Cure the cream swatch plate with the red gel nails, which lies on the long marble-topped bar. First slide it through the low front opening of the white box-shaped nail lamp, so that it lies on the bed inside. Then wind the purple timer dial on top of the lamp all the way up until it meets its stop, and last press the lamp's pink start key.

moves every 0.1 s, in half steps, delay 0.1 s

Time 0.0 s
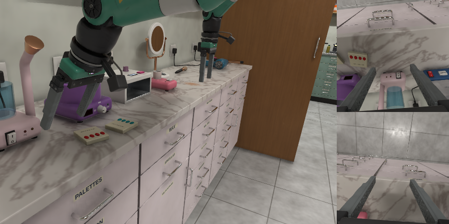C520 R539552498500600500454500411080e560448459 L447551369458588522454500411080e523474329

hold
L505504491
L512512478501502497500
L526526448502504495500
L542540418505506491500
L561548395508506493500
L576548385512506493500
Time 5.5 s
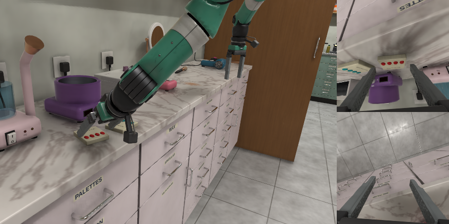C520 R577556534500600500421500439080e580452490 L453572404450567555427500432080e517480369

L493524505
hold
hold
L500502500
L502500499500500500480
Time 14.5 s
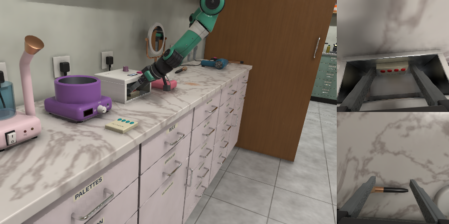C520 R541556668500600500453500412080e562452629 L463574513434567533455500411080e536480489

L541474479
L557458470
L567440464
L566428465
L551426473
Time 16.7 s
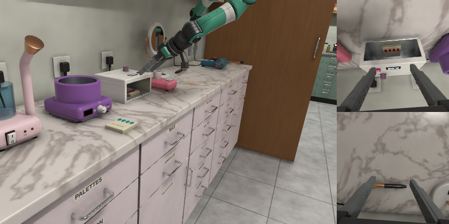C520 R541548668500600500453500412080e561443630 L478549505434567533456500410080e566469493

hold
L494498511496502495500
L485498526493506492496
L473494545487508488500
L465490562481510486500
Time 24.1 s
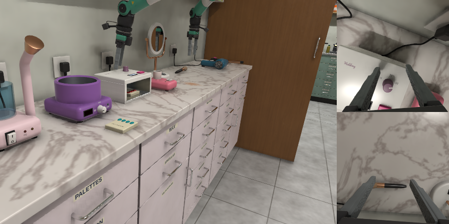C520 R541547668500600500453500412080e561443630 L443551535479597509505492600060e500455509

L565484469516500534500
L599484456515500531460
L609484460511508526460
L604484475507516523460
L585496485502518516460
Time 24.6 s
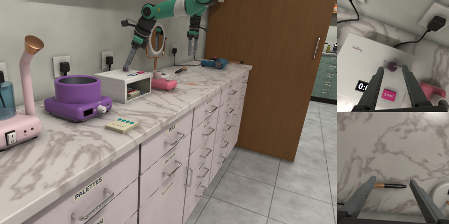C520 R541547668500600500453500412080e561443630 L457548529459589519509483598035e531472494

L565508484501512508472
L545518484
L529518486
L517514493500500500500
L507508497
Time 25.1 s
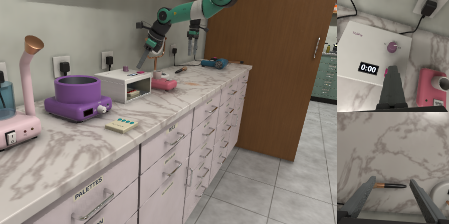C520 R541547668500600500453500412080e561443630 L469549527455587523516483597000e546473487

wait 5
L502500499
hold
hold
hold
hold
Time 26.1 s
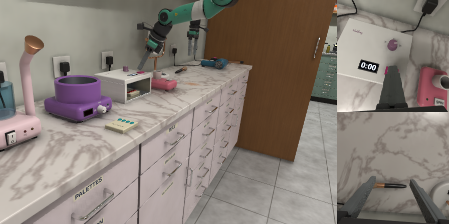C520 R541547668500600500453500412080e561443630 L469550526455587522516483597000e547473487

L500508500
L500516500
L500520500
L500518500
L500512500
L500506500500498500500
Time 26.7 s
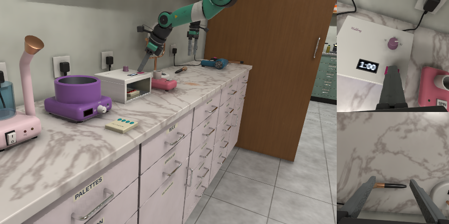C520 R541547668500600500453500412080e561443630 L469553526455587522516483597000e546473487

L500496500
L502484499500500500516
L507464497501500502500
L516446491504500505540
L537436479506500510540
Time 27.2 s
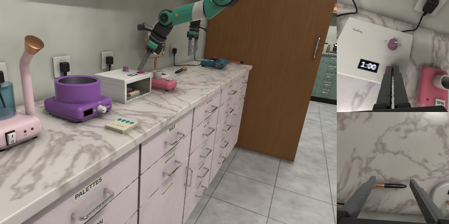C520 R541547668500600500453500412080e561443630 L470550526455586522516483597010e547473487

L557434466509500516540
L578444458510500520540
L585456459511500521533
L574472465510500520500
L556484473509500516500
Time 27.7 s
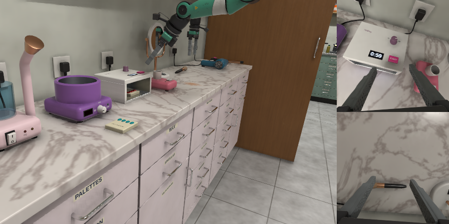C520 R541547668500600500453500412080e561443630 L483538520446579527518479596079e565469478

L532492483
hold
hold
L502500499
hold
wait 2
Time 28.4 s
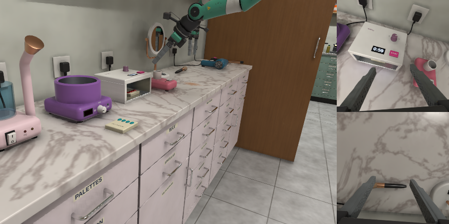C520 R541547668500600500453500412080e561443630 L488537517441575530519477596079e574465473

hold
hold
hold
hold
hold
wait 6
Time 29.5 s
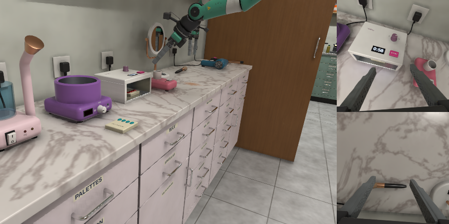C520 R541547668500600500453500412080e561443630 L488537517441575530519477596079e574465473

done
